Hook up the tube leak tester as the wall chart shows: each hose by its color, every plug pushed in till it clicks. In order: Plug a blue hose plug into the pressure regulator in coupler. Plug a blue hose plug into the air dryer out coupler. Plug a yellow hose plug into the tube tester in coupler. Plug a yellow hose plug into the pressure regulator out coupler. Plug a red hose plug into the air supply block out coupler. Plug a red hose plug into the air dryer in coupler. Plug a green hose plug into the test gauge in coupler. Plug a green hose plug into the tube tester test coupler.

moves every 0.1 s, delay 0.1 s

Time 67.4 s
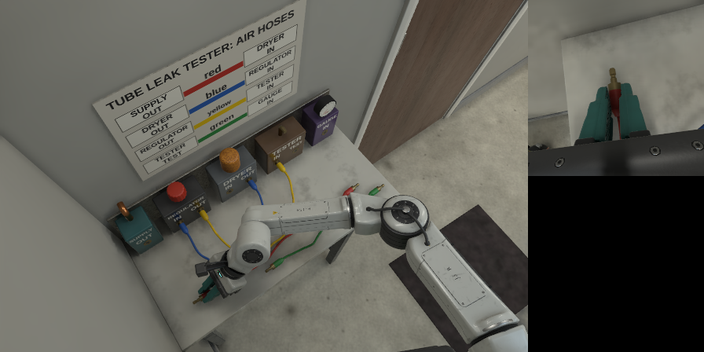C563 R456755295444576467449501586015e571703325

R489484505496517498500
R489488505496517499500
R490491505496517499500
R490492506496518499500
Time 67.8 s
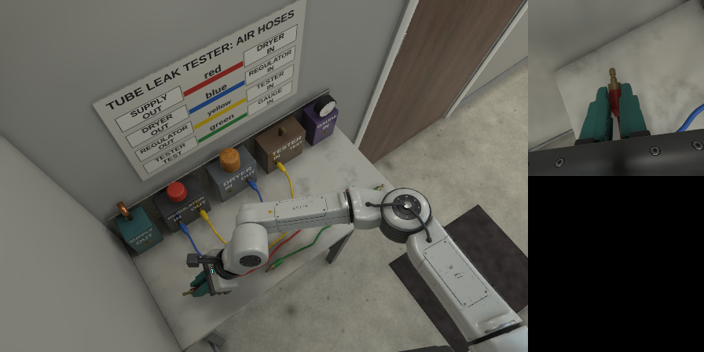C563 R452748297439576477472507596015e569694325

R489494506496518499500
R488496506495517500500
R489497506495517500500
R489496507496518500500
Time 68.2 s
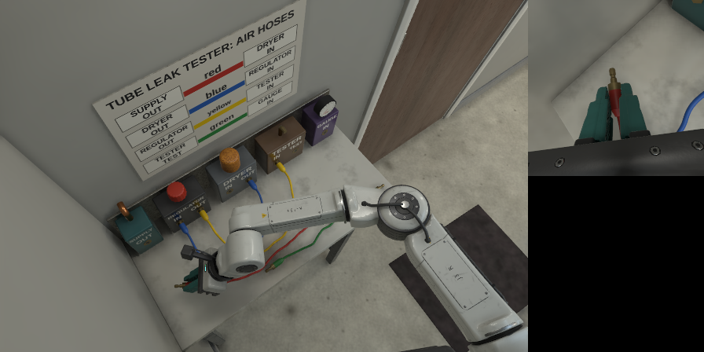C563 R447747300436575488497514599015e565687324

R489496507496518500500
R489497508496518501500
R488498508496517501500e484483490
R488499508496517501500
